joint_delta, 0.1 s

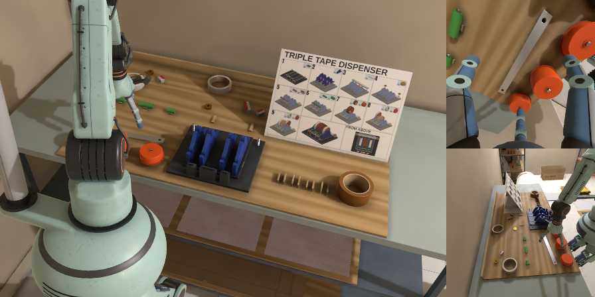R joints -24 19 123 -6 31 -158, 350 161 115, 0 0 -100, -99 -12 0, 142, tips 0 -81 147, 71 41 147, -71 41 147. Torso joints 280. Base. Camera -612 -478 1035, 69 21 -69, 32 -95 3

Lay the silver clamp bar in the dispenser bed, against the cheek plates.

R500501500500499500500t500502500i498499500m502499500 B500500500
